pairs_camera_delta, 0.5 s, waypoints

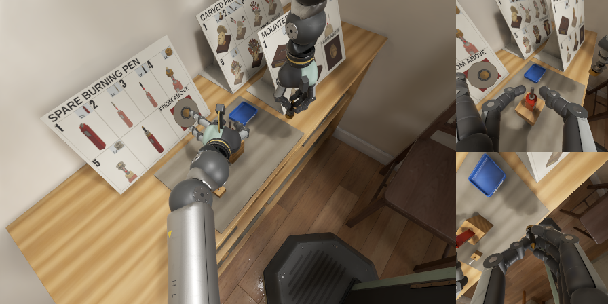R 178 -135 685, 11 51 85, 98 -20 -1, 6, tips 0 -12 145, 23 8 146, 0 12 147, -23 8 146. L 3 -76 681, 17 -48 86, 98 14 -11, 22, tips 0 21 145, 23 -102 130, 0 -18 146, -23 -101 129. Base. Camera 717, -5 -52 -85

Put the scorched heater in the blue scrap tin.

R: position x=+0 y=+0 z=-1 grip=-6 thumb thumb_x=+0 thumb_y=+4 thumb_z=-1 index index_x=+0 index_y=-1 index_z=+0 middle middle_x=+0 middle_y=-5 middle_z=-1 ring ring_x=+0 ring_y=-1 ring_z=+0 | L: position x=+0 y=+0 z=+0 rotation rx=+0.0 ry=-0.1 rz=+0.0 grip=-10 thumb thumb_x=+0 thumb_y=-5 thumb_z=+0 index index_x=+0 index_y=-2 index_z=-1 middle middle_x=+0 middle_y=+6 middle_z=+0 ring ring_x=+0 ring_y=-1 ring_z=+0 | base forward=+0 left=+0 turn_left=+0.0
